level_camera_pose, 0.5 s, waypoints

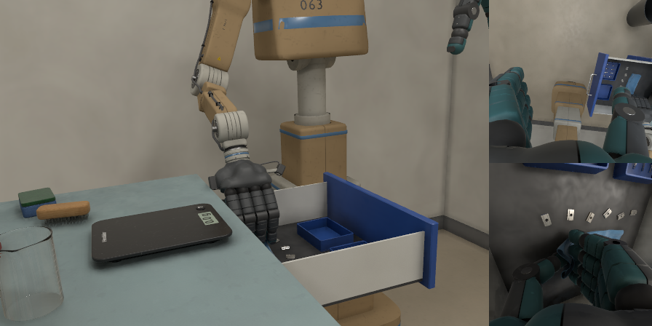R -7 410 920, 13 92 -38, 30 -40 -87, 0, tips 0 -16 179, 43 7 183, 14 7 183, -14 7 183, -43 7 183. L 482 -2 873, 4 100 -3, -89 2 -45, 156, tips 0 97 180, 43 -93 183, 14 -93 183, -14 -93 183, -43 -93 183. Camera 1144, -1 25 97, 100 6 0
R498602480513592462530460413000t500500500i500500500m500500500r500500500l500500500 L620500468504600497411502455156t500500500i500500500m500500500r500500500l500500500

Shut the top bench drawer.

R497603483508597478532477408046t500478502i500527500m500527501r500527501l500527500
